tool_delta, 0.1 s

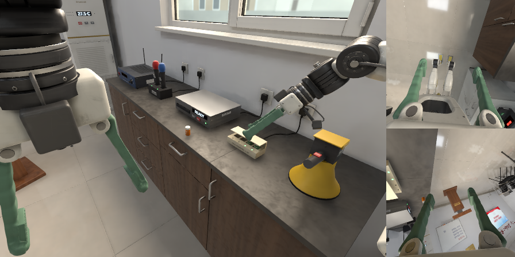R 189 336 548, -69 72 8, -41 -29 -87, 92. L -134 213 166, 0 100 0, 80 0 60, 124. Camera 566, 0 51 86, 100 0 0

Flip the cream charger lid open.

R483481523496495493495 L500500500500500500500
